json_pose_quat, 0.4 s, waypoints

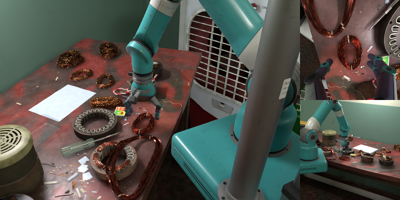R 365 185 49, 2 1 -100, 69 73 2, 78, tips 0 -46 122, 10 46 123, -10 46 123. Camera -303 475 580, 76 -36 -55, -43 -90 -1
{"arm": {"position": [0.365, 0.185, 0.049], "rotation": [0.006, 0.369, 0.929, 0.007], "gripper": 0.078, "thumb": [0.000, -0.046, 0.122], "index": [0.010, 0.046, 0.123], "middle": [-0.010, 0.046, 0.123]}}

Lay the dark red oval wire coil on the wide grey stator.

{"arm": {"position": [0.368, 0.183, 0.010], "rotation": [0.006, 0.368, 0.930, 0.007], "thumb": [0.000, -0.047, 0.122]}}
